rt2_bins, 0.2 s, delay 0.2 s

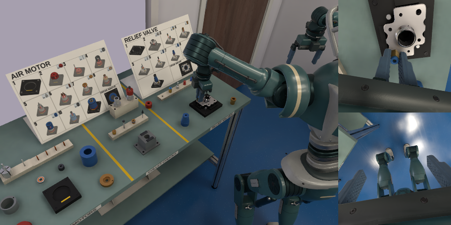R 351 -27 242, 0 0 -100, 0 -100 0, 110. L 342 412 55, 0 0 -100, -97 -25 0, 15. Base. Camera -625 709 920, 71 -12 -70, -11 -99 5

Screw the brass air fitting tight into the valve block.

0 128 128 128 128 128 128 0 128 128 128 128 128 110 233 128 128 128
